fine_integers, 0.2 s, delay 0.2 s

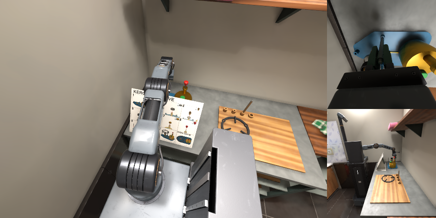R 141 -678 154, 3 -23 -97, -99 -13 0, 12. Base. Head -75 52. Camera -41 94 836, 16 -59 -79, -97 -26 0
14092,-67826,15382,22372,-19589,2626,1237,0,0,0,-13076,9087

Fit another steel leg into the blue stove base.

14087,-67846,15181,22375,-19596,2638,827,8,0,0,-13062,9089
